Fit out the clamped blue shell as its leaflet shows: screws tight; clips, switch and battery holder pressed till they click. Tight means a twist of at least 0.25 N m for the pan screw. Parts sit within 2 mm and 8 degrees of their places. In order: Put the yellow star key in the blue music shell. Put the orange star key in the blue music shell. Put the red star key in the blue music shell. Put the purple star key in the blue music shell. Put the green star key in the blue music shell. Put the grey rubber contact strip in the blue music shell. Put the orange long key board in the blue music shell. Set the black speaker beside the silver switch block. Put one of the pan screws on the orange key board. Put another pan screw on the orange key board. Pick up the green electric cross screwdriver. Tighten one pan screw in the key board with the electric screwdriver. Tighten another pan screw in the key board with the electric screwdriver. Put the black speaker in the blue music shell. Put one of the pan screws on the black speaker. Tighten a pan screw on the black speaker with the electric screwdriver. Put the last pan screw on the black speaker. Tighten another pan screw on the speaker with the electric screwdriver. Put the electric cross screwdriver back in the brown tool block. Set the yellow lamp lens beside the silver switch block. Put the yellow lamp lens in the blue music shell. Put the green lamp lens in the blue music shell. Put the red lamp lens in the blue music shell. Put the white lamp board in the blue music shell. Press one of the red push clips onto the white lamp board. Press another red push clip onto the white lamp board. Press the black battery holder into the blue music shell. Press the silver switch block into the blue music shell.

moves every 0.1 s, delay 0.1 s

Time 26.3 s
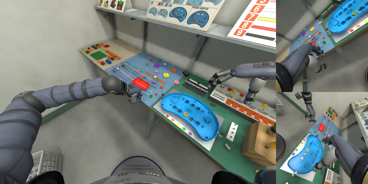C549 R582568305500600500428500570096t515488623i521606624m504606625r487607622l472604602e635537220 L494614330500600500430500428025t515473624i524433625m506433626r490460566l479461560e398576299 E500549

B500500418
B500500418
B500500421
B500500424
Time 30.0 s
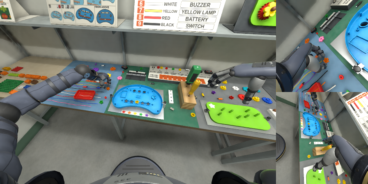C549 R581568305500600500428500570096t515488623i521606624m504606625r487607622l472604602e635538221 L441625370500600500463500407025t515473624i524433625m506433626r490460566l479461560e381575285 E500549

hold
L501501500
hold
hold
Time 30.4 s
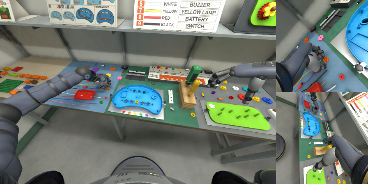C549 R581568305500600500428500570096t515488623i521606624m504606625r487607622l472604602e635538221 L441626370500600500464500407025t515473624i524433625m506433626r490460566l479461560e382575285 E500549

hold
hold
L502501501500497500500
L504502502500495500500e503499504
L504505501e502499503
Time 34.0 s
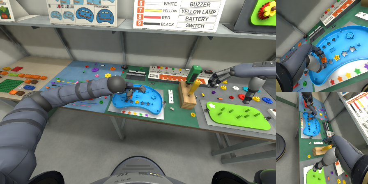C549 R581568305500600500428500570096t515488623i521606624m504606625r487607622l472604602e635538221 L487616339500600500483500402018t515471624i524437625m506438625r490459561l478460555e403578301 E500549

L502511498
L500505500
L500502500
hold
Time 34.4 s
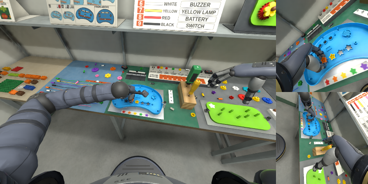C549 R581568305500600500428500570096t515488623i521606624m504606625r487607622l472604602e635538221 L488621338500600500484500401018t515471624i524437625m506438625r490459561l478460555e404581301 E500549

hold
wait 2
L500501500503498502500
L500502500505497504500
L501502499504498503500
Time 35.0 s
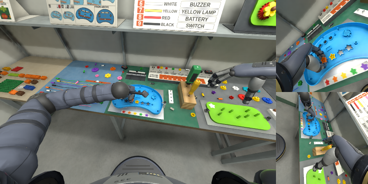C549 R581568305500600500428500570096t515488623i521606624m504606625r487607622l472604602e635538221 L488622338498600503485502401018t515471624i524437625m506438625r490459561l478460555e406581301 E500549

L500501500
L500503500
L500504500
L500504500
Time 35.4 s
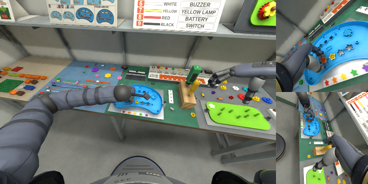C549 R581568305500600500428500570096t515488623i521606624m504606625r487607622l472604602e635538221 L488623338496600505486505401018t515471624i524437625m506438625r490459561l478460555e406582301 E500549

L500503500
hold
hold
hold
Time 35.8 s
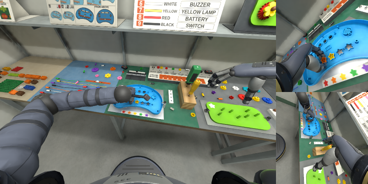C549 R581568305500600500428500570096t515488623i521606624m504606625r487607622l472604602e635538221 L488624338496600505486505401018t515471624i524437625m506438625r490459561l478460555e406582301 E500549

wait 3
Ri501500500r500492501l500499501
Ri502500500m501500500r500462496l502480507 Lt501496500m500504499r500500499
Rm502500500r502437471l505448499
Ri502500500r502445450l507437472
Rr502472451l505458453
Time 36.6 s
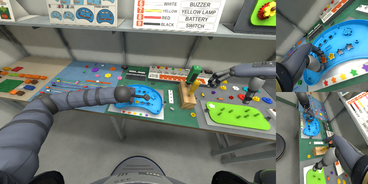C549 R581568305500600500428500570096t515488623i523605624m505606625r488554607l475567608e635538221 L488624338496600505486505401018t516472625i524437625m507439625r490459561l478460555e406582301 E500549

Rr501495472l502485460
Rl500500481
Rr500501497l501500497
Rt500508501i500489501m500492500r500500498l501500497 Lt500498499m500502499
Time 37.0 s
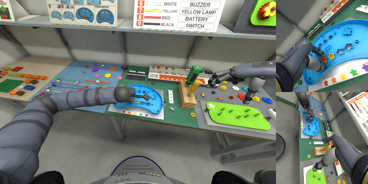C549 R581568305500600500428500570096t515488623i524605624m506606625r490540568l478539562e635538221 L488624338496600505486505401018t516472625i524437625m507439625r490459561l478460555e406582301 E500549

Rt500512501i500485501m500488500 Lt499500500i500501500m500501500
Rt500512501i500487500m500488500 Lt500502500i500498500m500498500
Rt500512500i500489500m500488500 Lt500503500i500496500m500497500
Rt500513500i500488500m500488500 Li500496500m500496500
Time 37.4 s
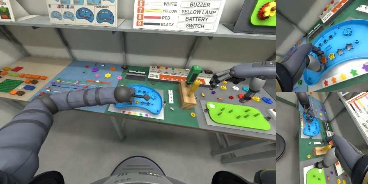C549 R581568305500600500428500570077t515500624i524590625m506594625r490540566l479539560e635538221 L488624338496600505486505401021t515473625i524437625m507438626r490459561l478460555e406582301 E500549

Rt500513500i500487500m500488500 Lm500496500r500500501
Rt500512500i500488500m500488500 Lt500499500r500500502l500500502
Rt500511500i500488500m500488500 Ll501501503
Rt500510500i500495500m501488500 Lr500500502
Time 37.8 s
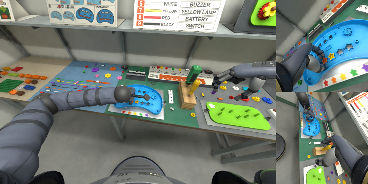C549 R581568305500600500428500570051t515513624i524577625m506581625r490540566l479539559e635538221 L488624338496600505486505401026t515475625i524433625m507434626r490459561l478460556e406582301 E500549

Rt500509500i500495500m501495500 Lr500500502l500501502
Rt500502500m500495500 Lr500500502l500500502
Rt500503500 Lr500500502
Rt501508498i499495499m500494498r500500499
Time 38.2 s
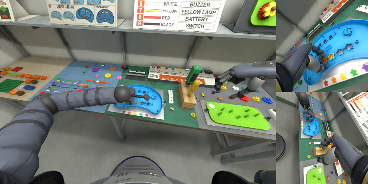C549 R581568305500600500428500570031t515524624i524569625m507571625r490540566l479539559e635538221 L488624338496600505486505401025t516474625i524433625m507433626r490459564l479461559e406582301 E500549

Rt500502500i500499500m500499500r500501500 Lr500501501
R503502502500501500500 L500497500
R508505504500503500500i500502500r500500501 L500490500
R515508508500506500500 L496482499
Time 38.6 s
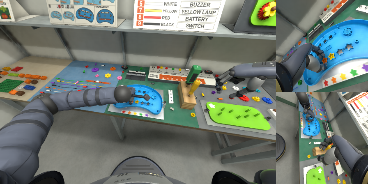C549 R582569306500600500429500571026t515526624i524567625m506568625r490541566l479539559e635537221 L488623338496600505486504401025t516474625i524433625m507433626r490460566l479461560e406582302 E500549

R523512512500509500500i500501500 L488474497500501500500
R530517516500512500500 L477470494499501500500e477481494
R535522519500514500500 L467469492499502500500e468478487
R538523522500515499500 L461470491499502500500e461480480
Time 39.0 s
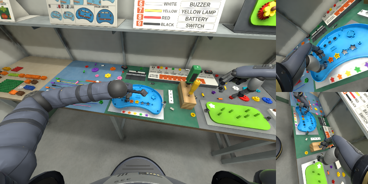C549 R591574310499600499438500579028t515525624i524568625m506568625r490540566l479539559e634536219 L483614336496600505485504401025t516474625i524433625m507433626r490460566l479461560e401577300 E500549

R540522523501515499500 L459471491499502499500e462481475
R540521523501515500500 L458473491e460481470
R540521522500516500500 L456474491499501499500
R539522522500516499500 L456475491499502500500
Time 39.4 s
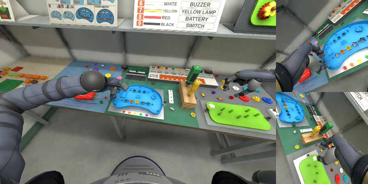C549 R610584321499600500460500592028t515525624i524569625m506568625r490540566l479539559e635537222 L464600332498600504483504402025t516474625i524433625m507433626r490460566l479461560e380566286 E500549

R538522521501516499500 L456476491498502500500
R538522521501515499500 L457476491
R538523522500515499500 L457476491499501499500
R538524523500516500500 L457476490499502499500
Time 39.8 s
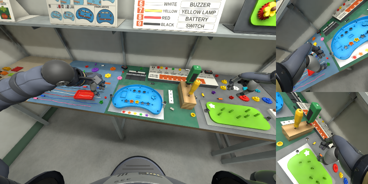C549 R625593329500600500479500598028t515525624i524569625m506568625r490540566l479539559e636540227 L447591329498600503481502402025t516474625i524433625m507433626r490460566l479461560e370561273 E500549

R540525522500516500500 L457475490499502499500
R541525521501516499500 L457474490499502500500
R539526521501515499500 L457473490499502500500
R537527522500515499500 L459474491
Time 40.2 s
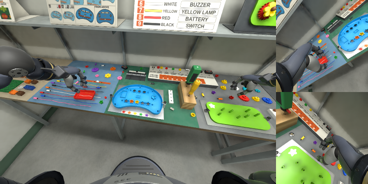C549 R642603338499600500502500600028t515525624i524569625m506568625r490540566l479539559e637551235 L429580324499600502478502403025t516474625i524433625m507433626r490460566l479461560e362555253 E500549

R536529522500516499500 L464478492499501499500
R532529520501515499500 L471483494
R525529515501513499500 L478487495499501500500
R517526510500511499500 L485491497
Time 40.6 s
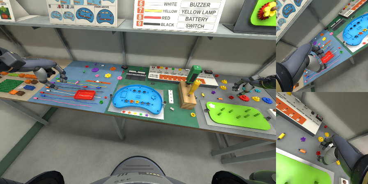C549 R659617348499600500526500597028t515525624i524569625m506568625r490540566l479539559e635567247 L412569321500600501476501403025t516474625i524433625m507433626r490460566l479461560e360551237 E500549

R508522506500508500500 L491495498
R503516503501505500500
R501510501 L498500500
R500505500500501499500
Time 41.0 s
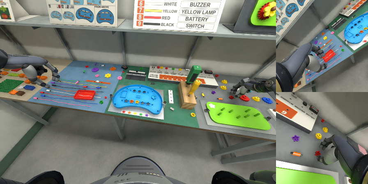C549 R662626349499600500536500593028t515525624i524569625m506568625r490540566l479539559e634570250 L409568320500600500475500403025t516474625i524433625m507433626r490460566l479461560e360551236 E500549

L500500500
hold
hold
hold
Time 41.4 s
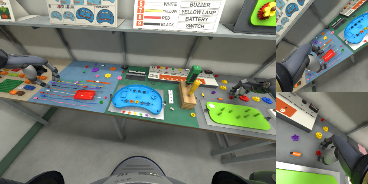C549 R662627350500600500536500593028t515525624i524569625m506568625r490540566l479539559e634571250 L409568320500600500475500403025t516474625i524433625m507433626r490460566l479461560e360551236 E500549

hold
hold
hold
R500499500
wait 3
R500501498500503500500
R500503496500505500500
R500506497
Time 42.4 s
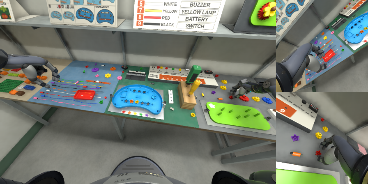C549 R662626349500600500538500593028t515525624i524569625m506568625r490540566l479539559e634570250 L409568320500600500475500403025t516474625i524433625m507433626r490460566l479461560e360551236 E500549

R500507498
R500507500
R500505500
R500503500
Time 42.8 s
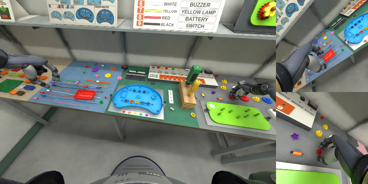C549 R662629349500600500540500591028t515525624i524569625m506568625r490540566l479539559e634571249 L409568320500600500475500403025t516474625i524433625m507433626r490460566l479461560e360551236 E500549

hold
hold
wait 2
Rt500505500i500495500m500495500
hold
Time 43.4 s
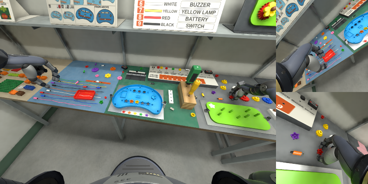C549 R662630349500600500540500591027t515526624i524568625m506567625r490540566l479539559e634571249 L409568320500600500475500403025t516474625i524433625m507433626r490460566l479461560e360551236 E500549

Rt500505500i500495500m500495500
Rt500505500i500495500m500495500
Rt500499500i500499500m500495500
Rt500503499i500498499m500499499
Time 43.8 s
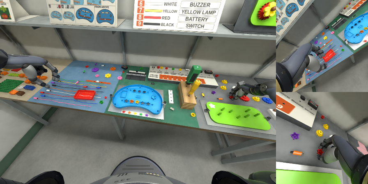C549 R662630349500600500540500591019t515529625i524563626m506562626r490540566l479539559e634571249 L409568320500600500475500403025t516474625i524433625m507433626r490460566l479461560e360551236 E500549

Rt500506498m500499498r500500498l500501498
Rm500500499r500500497
R500496500i499497500m500498500l500500497
R500490500t501505499r500500497l500500498
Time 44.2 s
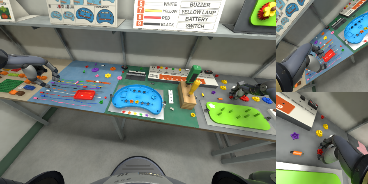C549 R662630348500600500540500591018t515530624i524564625m506563625r490540564l479540558e634571249 L409568320500600500475500403025t516474625i524433625m507433626r490460566l479461560e360551236 E500549

R497481499m500496499l500501498
R492473499
R484466498500499500500r500501498
R473463496500498501500
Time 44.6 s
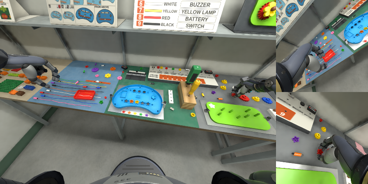C549 R660621348500600500540500592018t515530624i524563626m506562626r490540562l478540555e634568248 L409568320500600500475500403025t516474625i524433625m507433626r490460566l479461560e360551236 E500549

R465463494500498500500
R461466493500498500500
R459468493
R457470494499498501500
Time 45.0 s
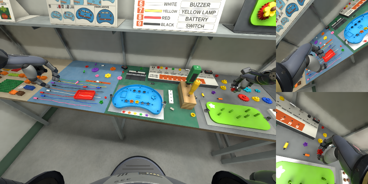C549 R645606346501600501538499593018t515530624i524563626m506562626r490541561l478540555e636561243 L409568320500600500475500403025t516474625i524433625m507433626r490460566l479461560e360551236 E500549

R457471494
R456471494500498501500
R456471494500498501500
R456471493499498500500
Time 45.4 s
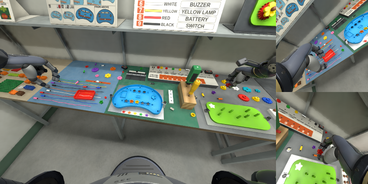C549 R624591343500600501535499594018t515530624i524563626m506562626r490541561l478540555e636559243 L409568320500600500475500403025t516474625i524433625m507433626r490460566l479461560e360551236 E500549

R455473493499498500500
R453476493500498500500e495508522
R451479495500498501500
R450483496500498501500
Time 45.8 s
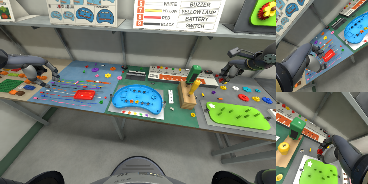C549 R607581340501600501533499594018t515530624i524563626m506562626r490541561l478540555e635561249 L409567320500600500475500403025t516474625i524433625m507433626r490460566l479461560e360551236 E500549

R449488497499497500500
R449492496
R448495496499498500500
R448498496500498501500e482499535
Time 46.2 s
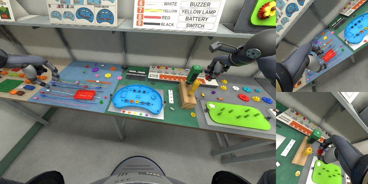C549 R585577338500600500530500595018t515530624i524563626m506562626r490541561l478540555e630567264 L409567320500600500476500403025t516474625i524433625m507433626r490460566l479461560e360551236 E500549

R448502497500498501500e484489531
R448506498500498500500e484484530
R448510499500498500500e481483531
R448513500500498500500e480482530
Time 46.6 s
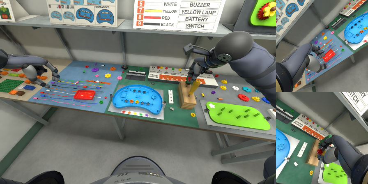C549 R562578338500600501527499596018t515530624i524563626m506562626r490541561l478540555e622565279 L409568320500600500475500403025t516474625i524433625m507433626r490460566l479461560e360551236 E500549

R450516500499498501500e477483529
R452518500500498501500e472490529
R453521501500498501500e471495528
R452522501500498500500e466499529
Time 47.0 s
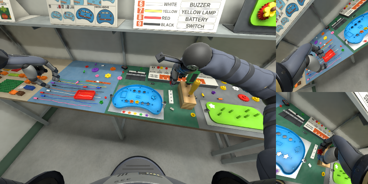C549 R538587338500600500525500597018t515530624i524563626m506562626r490541561l478540555e609558295 L409568320500600500475500403025t516474625i524433625m507433626r490460566l479461560e360551236 E500549

R453523501500498500500e464504527
R454524500500498501500e466500523
R455524500500498501500e463501521
R455523500500498500500e460506520
